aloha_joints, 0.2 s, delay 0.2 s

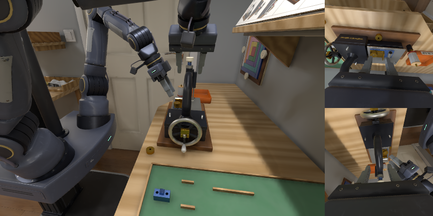R joints -21 35 6 56 5 85 -64, 524 9 245, 1 50 -87, -100 2 0, 50. L joints -33 10 -5 112 -42 46 49, 458 111 133, 51 -1 -86, 2 100 0, 38. Torso joints 362. Base. Camera 515 -451 335, -15 89 -44, 99 16 -1
[-0.580, 0.173, -0.083, 1.950, -0.735, 0.808, 0.852, 0.34, -0.367, 0.607, 0.102, 0.980, 0.092, 1.477, -1.110, 0.45, 0.362, 0.000, 0.000, 0.000]

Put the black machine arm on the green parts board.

[-0.580, 0.175, -0.084, 1.951, -0.735, 0.805, 0.853, 0.34, -0.368, 0.610, 0.104, 0.992, 0.093, 1.462, -1.112, 0.45, 0.362, 0.000, 0.000, 0.000]
